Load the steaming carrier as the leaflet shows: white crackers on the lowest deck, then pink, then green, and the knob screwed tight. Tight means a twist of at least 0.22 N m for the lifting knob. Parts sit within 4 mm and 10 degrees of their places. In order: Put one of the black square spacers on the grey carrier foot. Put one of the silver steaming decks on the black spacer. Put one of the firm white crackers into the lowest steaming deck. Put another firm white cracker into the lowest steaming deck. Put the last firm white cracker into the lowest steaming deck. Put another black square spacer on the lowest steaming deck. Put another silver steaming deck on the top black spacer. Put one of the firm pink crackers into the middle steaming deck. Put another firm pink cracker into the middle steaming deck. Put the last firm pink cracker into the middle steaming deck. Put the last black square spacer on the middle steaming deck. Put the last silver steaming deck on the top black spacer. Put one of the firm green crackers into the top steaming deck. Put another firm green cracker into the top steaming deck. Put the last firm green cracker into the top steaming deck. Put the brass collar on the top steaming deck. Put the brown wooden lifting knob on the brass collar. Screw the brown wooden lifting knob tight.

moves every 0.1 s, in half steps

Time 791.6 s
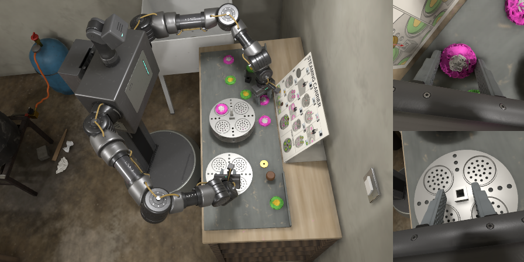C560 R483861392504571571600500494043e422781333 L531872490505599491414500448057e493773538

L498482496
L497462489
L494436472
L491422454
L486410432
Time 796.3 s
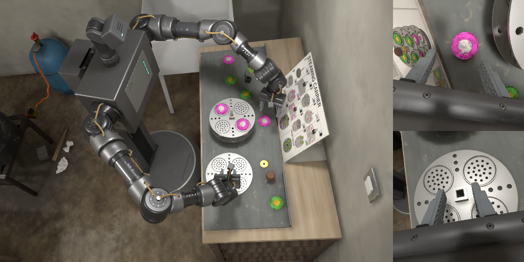C560 R483861392504571570600500494043e422781333 L535858462489598483415499552072e490764508

L477560495494548501500
L471534482497534501500
L476516482499522502500
L487504490500510500500
hold
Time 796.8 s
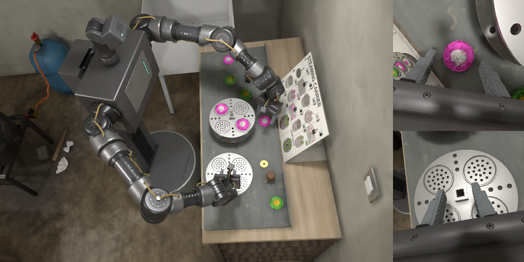C560 R483861392504571571600500494043e422781333 L530865459484597484428500570072e489770504

hold
hold
hold
L497514498
L494526499
L493536500
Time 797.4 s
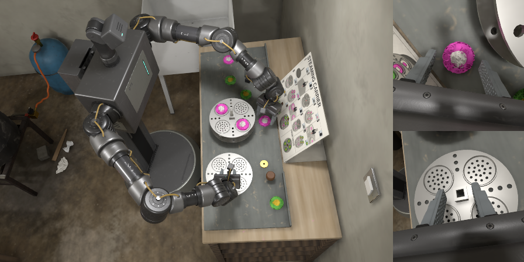C560 R483861392504571571600500494043e422781333 L530866459484597484428500569072e489771504

L497532501
L498522499
L498512499
hold
hold
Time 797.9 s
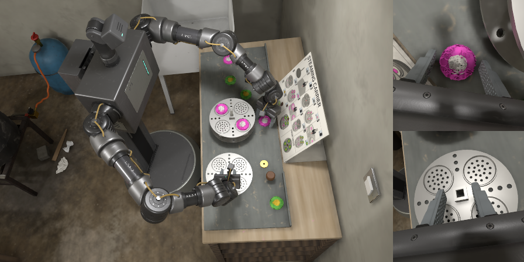C560 R483861392504571571600500494043e422781333 L529872459484597484428500569072e489775503

hold
L500498500500500500481
hold
hold
L499500502
